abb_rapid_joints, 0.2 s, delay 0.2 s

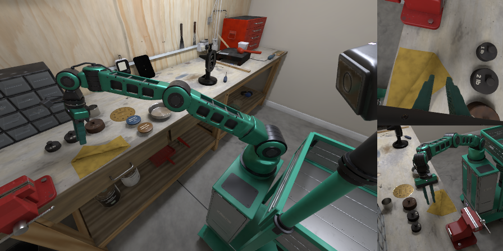R joints -33 59 12 28 -26 82 -28, 880 527 71, -2 30 -95, 100 4 -1, 28. Camera 217 508 556, 52 -54 -67, -72 -69 0
MoveAbsJ [-33.4,58.7,12.2,28.4,-25.6,81.7,-27.9], vmax, fine, tool0;
g_MoveTo 28.2;

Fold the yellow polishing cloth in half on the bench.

MoveAbsJ [-33.4,60.3,12.6,26.9,-24.9,81.7,-28.5], vmax, fine, tool0;
